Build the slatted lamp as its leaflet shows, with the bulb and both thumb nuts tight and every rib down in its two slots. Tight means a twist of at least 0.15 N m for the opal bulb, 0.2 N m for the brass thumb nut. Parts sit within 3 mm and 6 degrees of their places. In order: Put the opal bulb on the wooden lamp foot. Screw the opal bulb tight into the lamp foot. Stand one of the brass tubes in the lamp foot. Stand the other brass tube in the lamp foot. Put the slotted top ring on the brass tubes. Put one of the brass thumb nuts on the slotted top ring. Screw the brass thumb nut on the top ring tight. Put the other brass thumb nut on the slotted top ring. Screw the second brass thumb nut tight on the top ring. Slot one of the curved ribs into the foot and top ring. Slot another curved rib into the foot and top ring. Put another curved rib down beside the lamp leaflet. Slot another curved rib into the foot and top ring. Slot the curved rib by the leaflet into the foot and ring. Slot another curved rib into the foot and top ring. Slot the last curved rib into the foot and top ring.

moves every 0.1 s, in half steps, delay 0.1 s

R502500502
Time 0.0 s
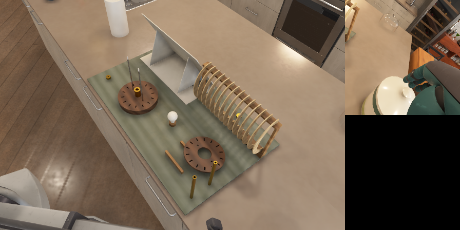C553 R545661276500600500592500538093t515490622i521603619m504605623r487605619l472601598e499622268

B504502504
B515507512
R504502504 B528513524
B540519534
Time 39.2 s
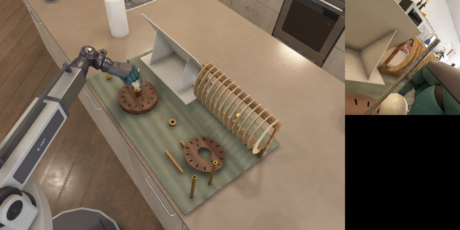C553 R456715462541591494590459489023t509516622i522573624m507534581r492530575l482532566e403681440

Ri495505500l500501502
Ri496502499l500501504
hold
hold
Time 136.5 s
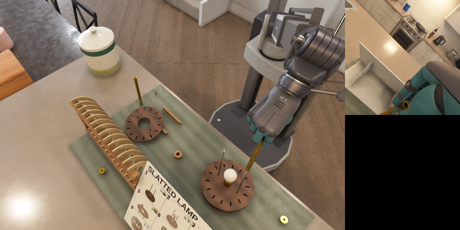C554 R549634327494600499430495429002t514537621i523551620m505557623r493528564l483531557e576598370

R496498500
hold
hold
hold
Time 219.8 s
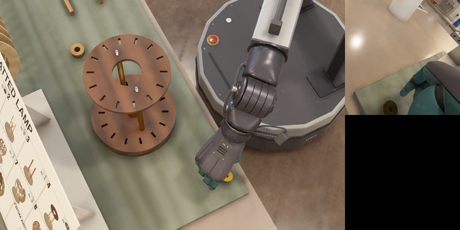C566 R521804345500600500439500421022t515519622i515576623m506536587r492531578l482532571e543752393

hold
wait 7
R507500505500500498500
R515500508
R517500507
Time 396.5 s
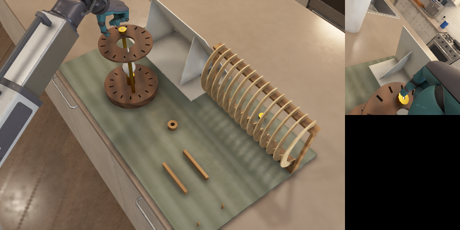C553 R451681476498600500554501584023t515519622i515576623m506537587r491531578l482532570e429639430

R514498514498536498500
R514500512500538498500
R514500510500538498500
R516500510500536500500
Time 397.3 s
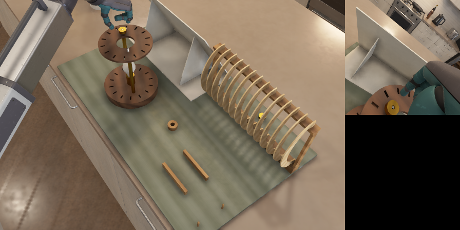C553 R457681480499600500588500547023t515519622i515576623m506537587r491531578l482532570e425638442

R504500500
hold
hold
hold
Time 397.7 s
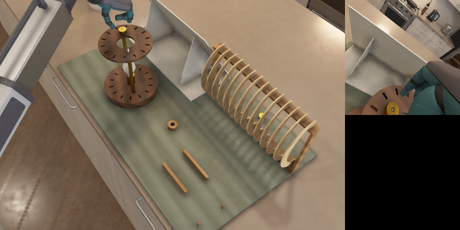C553 R457681481500600500589499545023t515519622i515576623m506537587r491531578l482532570e424639443

Rt500497500i501504500m500501503
Rt500488501i501513499m499512519
Rt500478501i504521498m498539534
Rt500476500i507522496m499560531
Rt500482499i506515497m501549518
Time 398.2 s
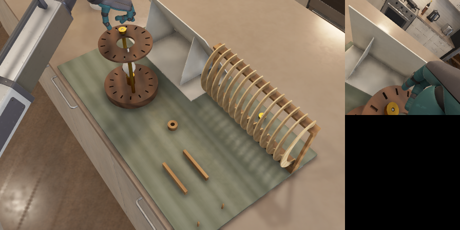C553 R457681481500600500589499545069t515500623i519596621m505570619r491531578l482532570e424639443

Ri505507498m501531503
Rm501515499
hold
Rt500501500i500499500m500498500
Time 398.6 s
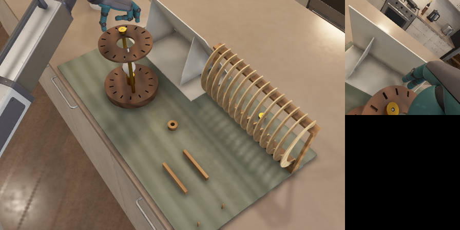C553 R457681481500600500589499545093t515490622i524603619m506603623r491531578l482532570e424639443

R504504500500500502500t500505500i500496501m500491500
R504506500t500508500i500493502m500488500
R504508498498500502500t500510500i500491503m500488500
R504506498t500511500i500491503m500489500
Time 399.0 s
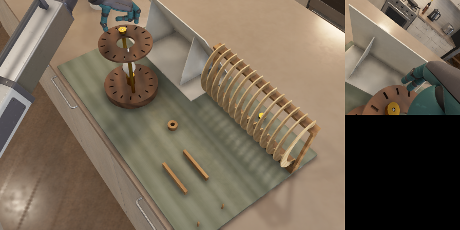C553 R457682481499600499589501545078t515499622i524595622m506590623r491531578l482532570e425639443

R504506500500500500500t500511500i500490502m500489500
R504506500t500511500i500491501m501489500
R502508498t500509500i500490500m501489500
R502506498t500507500i500490500m500495500
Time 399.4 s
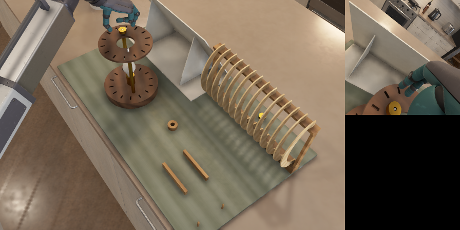C553 R457684481499600500589501545056t515511622i524584623m507578623r491531578l482532570e425641443

R502506498t500506500i500490500m500495500
R502506500t500506500i500495500
R502506500t500507500i500495500
R502504498t500501500m500497500
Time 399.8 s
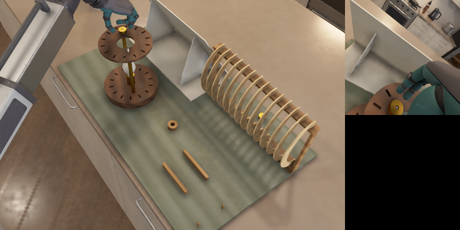C553 R457685481499600500589501545041t515518622i524575623m507573623r491531578l482532570e425642443

R502502498t500497500i500499500m500499500
Rt500499500i500499500
Rt500504500m500501500
Rt500508499i500497500m500498500r500500499
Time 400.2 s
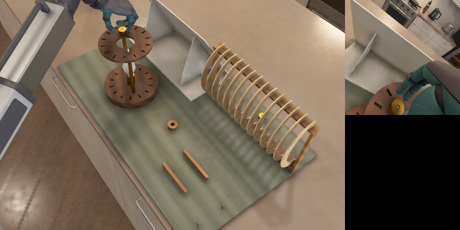C553 R457685481499600500589501545040t515518622i524573623m506572623r491531578l482532570e425642443

Rt500502500i500499500m500501500
Rt500501500
Ri500501500
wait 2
R504502498
R504504498
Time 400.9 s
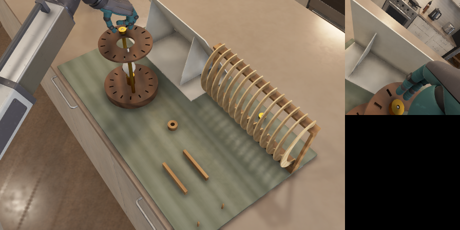C553 R457685481499600500589501545036t515522622i524573623m507573623r491532578l482532570e425642443

R504506500
R504506500
R504506500
R504506500
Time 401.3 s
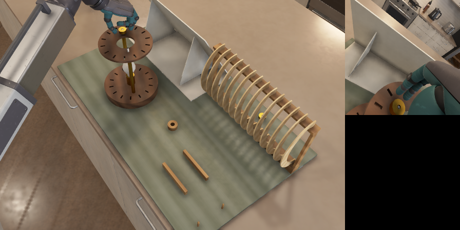C553 R457687481499600500589501545036t515522622i524573623m507573623r491532578l482532570e425643443

hold
hold
hold
Rt500505500i500496500m500496500
Rt500506500i500495500m500495500
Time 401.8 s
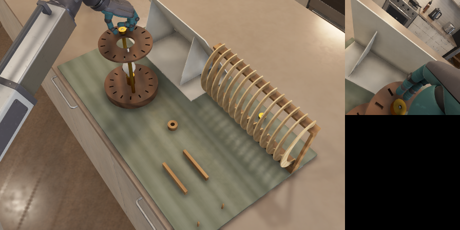C553 R458687481499600500589501545035t515523622i524572623m507573623r491532578l482532570e425644443

Rt500506500i500495500m500495500
Rt500505500i500495500m500495500
Rt500500499i500495500m500495500
Ri500495500m500495500
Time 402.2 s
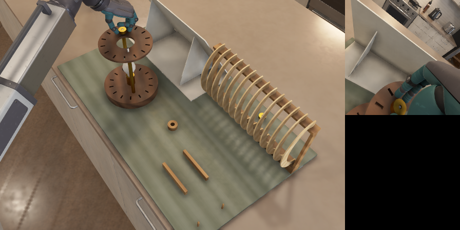C553 R458687481499600500589501545023t515527623i524565623m506566623r491532578l482532570e425644443

Ri500494499m500495500
Ri500495499m500495500
Ri500496499m500499500
Rt501509498i499498500m500496498
Rt503526490i498490497m499487494r500499496l501499498
Rt505540480i496481493m498479489l501499496
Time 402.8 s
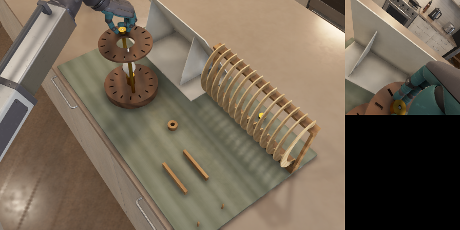C553 R458687481499600500589501545019t515527621i524561622m507562623r491532578l482532570e425644443

Rt505541477i496478492m498477488r500499496l502499496
Rt505541477i496477491m497476487r500499496l502500496
Rr500499496l502500496
Rr500499496l501499496
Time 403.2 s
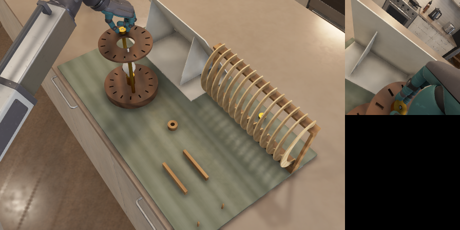C553 R458687481500600500589501545015t517530621i524559622m507561623r491530573l484531564e425644443

Ri496479492r500499496l500499496
Ri494480492r500499496l500499496
Rt502537480i497481493m498479489r500499496
Rt503540477i500476491m498477487r500499496l501500498
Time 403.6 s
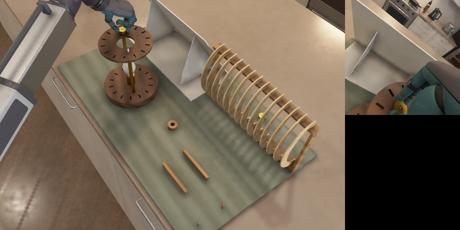C553 R458687481500600500589501545015t518530621i522559622m506561623r492529569l483530559e425644443

Ri496479492m498477487r500500496
Rt502540477r500500496l500501499
Ri494483493
Ri493491496m498475486r500500497
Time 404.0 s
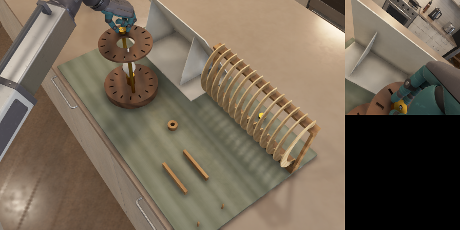C553 R457687481500600500589500545011t517531621i527552620m506562623r492529566l483531557e425644443

hold
Ri495486495m499474485r500500497
hold
hold
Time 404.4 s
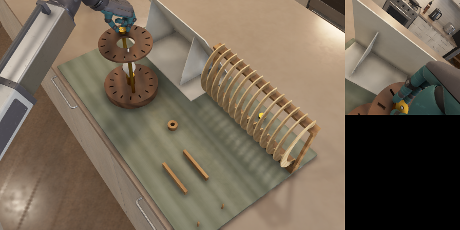C553 R457687482500600500589500545011t516532620i523555621m506563623r492528565l483531556e425644443

Rt503537479m499472484
hold
R502500498500500500500
hold
hold
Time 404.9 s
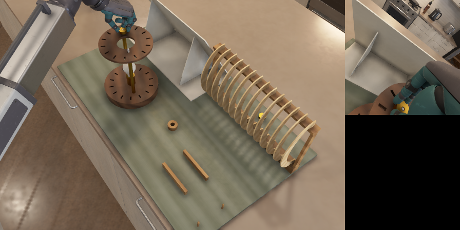C553 R457687482500600500589500545011t516532620i522554621m506563623r492528564l483531556e425644444

hold
Rt501535482i499489496m499474486
Rt500517494i500495499m500488495r500500499
Rt500499500i499500500m500501500r500500501l500500501
Ri499501500r499500500l500500499
Ri499501500r500500499l500500499
Rt500500499i499501500m500500499r500500499l501500500
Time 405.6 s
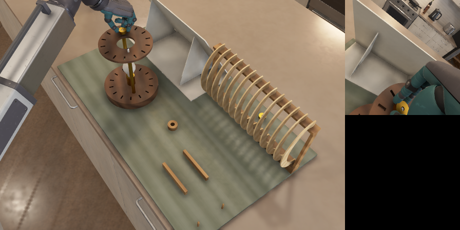C553 R457687482500600500589500545015t516530621i523555621m506565624r492528565l483531556e425644444

Rt500499499i499502500m500501499l500500501
Rm500502499
R506498496t500499500i499502501
Rt499499502i501508502m501498500r499503514l500502515
Rt499502502i502507501
Rt499499501i502501500m501500500
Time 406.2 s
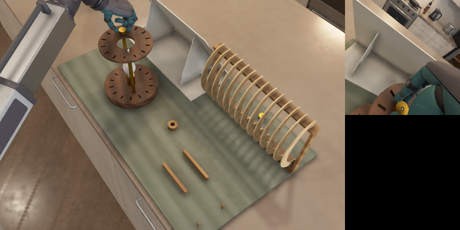C553 R457687481500600500589500545021t516528622i523563623m506565623r492530575l483532567e425644443

Rt500507498i500494499m500498499r500501501l500501503
Rt500511496i499491498m499496498r500499496l501499496
R502500500t501512497m499495498l501499496
R502500500r500499496l501499496
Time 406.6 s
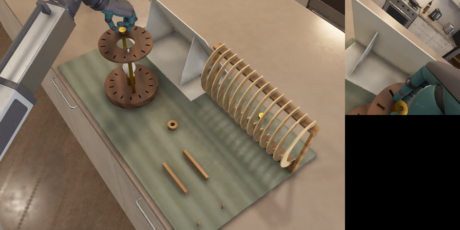C553 R457687481500600500589500545017t516529621i523559622m506564622r491531576l483532568e425644444

Rt501511497m500495499r500499496l501499496
Ri499495499r500499496
Rr500499496l501500496
Rt501507498i500497499m500497499r500500498l501500498
